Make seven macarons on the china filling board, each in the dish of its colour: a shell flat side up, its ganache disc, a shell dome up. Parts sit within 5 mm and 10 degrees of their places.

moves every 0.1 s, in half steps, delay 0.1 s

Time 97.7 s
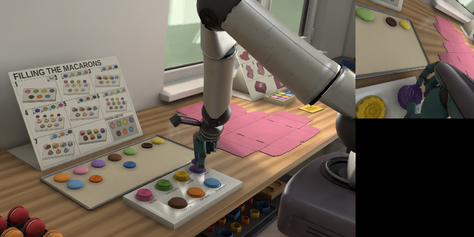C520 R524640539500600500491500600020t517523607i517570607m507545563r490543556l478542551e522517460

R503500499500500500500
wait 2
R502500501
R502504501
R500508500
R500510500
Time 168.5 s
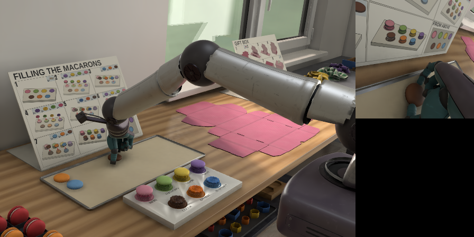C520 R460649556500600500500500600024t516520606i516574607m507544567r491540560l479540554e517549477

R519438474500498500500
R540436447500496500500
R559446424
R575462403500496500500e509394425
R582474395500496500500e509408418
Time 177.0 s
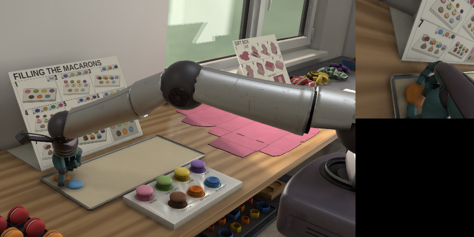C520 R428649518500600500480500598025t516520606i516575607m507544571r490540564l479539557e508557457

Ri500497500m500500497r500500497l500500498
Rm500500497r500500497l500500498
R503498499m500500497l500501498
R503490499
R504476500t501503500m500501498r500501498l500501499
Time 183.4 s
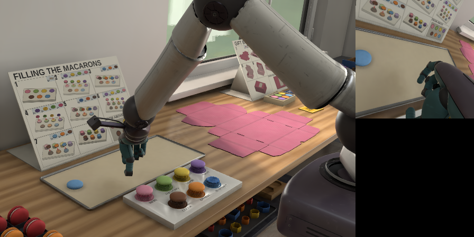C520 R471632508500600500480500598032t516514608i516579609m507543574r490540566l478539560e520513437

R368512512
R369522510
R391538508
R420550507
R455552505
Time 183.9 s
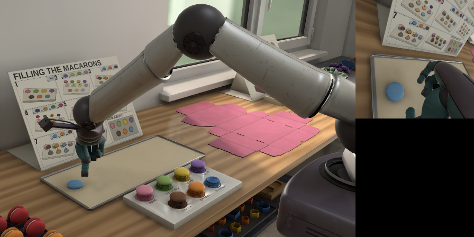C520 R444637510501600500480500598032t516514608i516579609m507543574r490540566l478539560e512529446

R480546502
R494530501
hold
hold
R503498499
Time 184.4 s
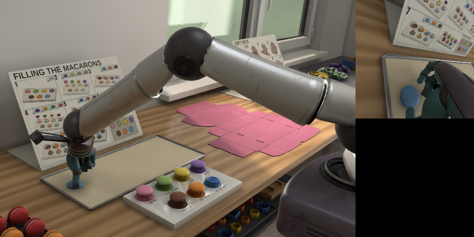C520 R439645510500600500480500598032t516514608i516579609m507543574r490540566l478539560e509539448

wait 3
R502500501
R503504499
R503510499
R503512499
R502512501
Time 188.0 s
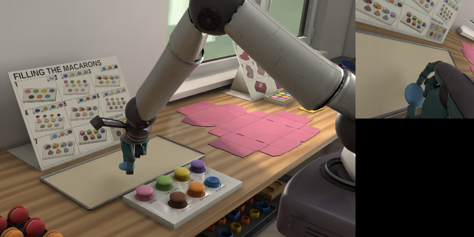C520 R477634514500600500479500598024t516520606i516574608m507544566r490541559l478540554e519515440

R638496513
R638498513i500496499m500501500r500501499l500501499
R638500513e495506490
R640504514
R641506512
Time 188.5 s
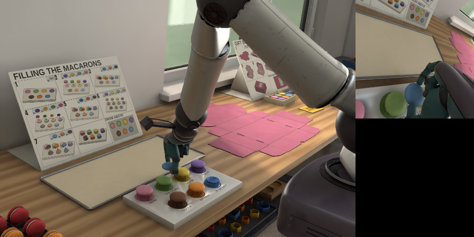C520 R506634516500600500479500598024t516520606i516574608m507544566r490542558l478541553e520512436

R627510511
R610512509
R578518506
R549522505
R522518502
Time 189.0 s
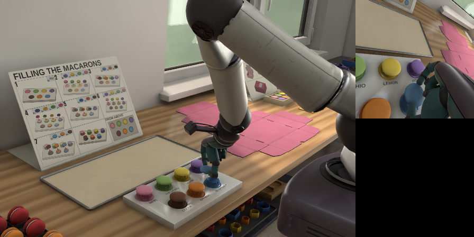C520 R532637518500600500480500598024t516520606i516574608m507544566r490542558l478541553e515520440

hold
R503504499
hold
hold
hold
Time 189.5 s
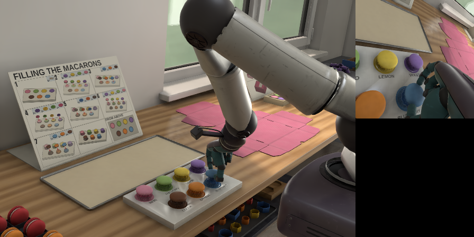C520 R534639519500600500480500598024t516520606i516574608m507544566r490542558l478541553e514522440

R503502499
R503506499
R501510498t500502500r500500501l501499501
R501512498m500500501
R501512498
R503510499
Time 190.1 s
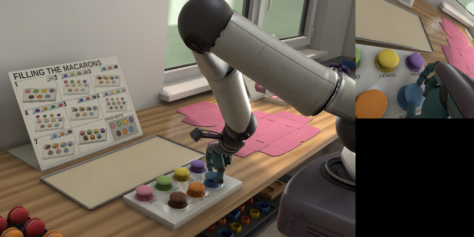C520 R534641518500600500480500598025t516520607i516574608m507544566r490542559l479540554e513525440

hold
hold
hold
Ri500498499
Rt500501500i500499500
Rt500499500i500501500
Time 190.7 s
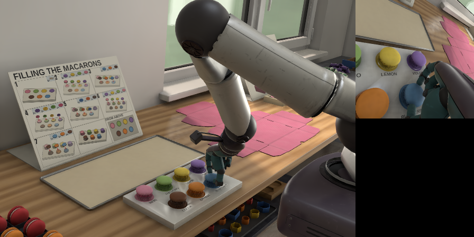C520 R534642518500600500480500598025t516520607i516574608m507544566r490542559l479540554e513526440

Rt499497500i499503500
Rt499495501i499505501
hold
Rm500499503r500500502l500500502
Rm500499505r500500503
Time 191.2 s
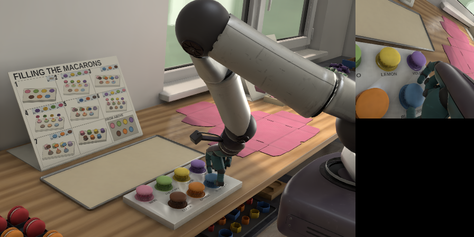C520 R534642518500600500480500598032t515515608i516579609m507544567r490542559l479540554e513526440

Rt501500500m500500505r499501503
R502490501m500500504r500500502l500500502
R503478502r500500502e509478496
R502458504m500500502l500500502e524454496
R502442504r500500502e538432495
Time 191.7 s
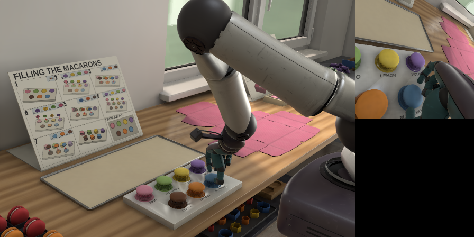C520 R534640518500600500480500598032t516514608i516579609m507543573r490542563l478540557e513524440

R496422510r500499501l500500501e561404500
R494406517r500499501e585384508
R491398525r500499501l500499501e608374520
R488400530e625376530
R490414531r500499501e624398535
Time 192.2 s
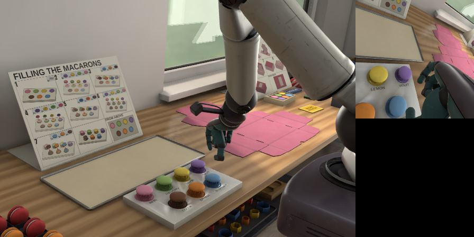C520 R532620522500600500480500598032t516514608i516579609m507544574r490541565l478539559e532499442

R492430528l501500501e610422535
R495454520e576452526
Re541476514
R499492502
hold
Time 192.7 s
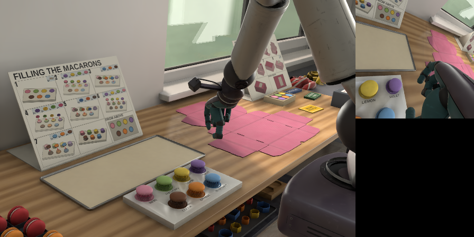C520 R530610526500600500480500598032t516514608i516579609m507544574r490540566l479539560e548489447

hold
hold
hold
hold
hold
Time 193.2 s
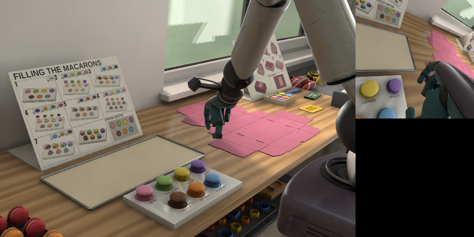C520 R530610526500600500480500598032t516514608i516579609m507544574r490540566l479539560e548489447

hold
hold
hold
hold
hold
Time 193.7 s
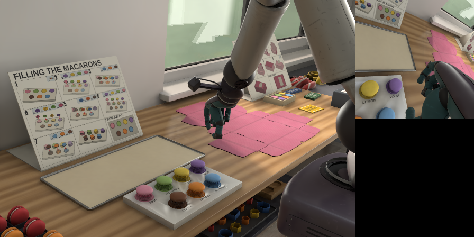C520 R530610526500600500480500598032t516514608i516579609m507544574r490540566l479539560e548489447

done
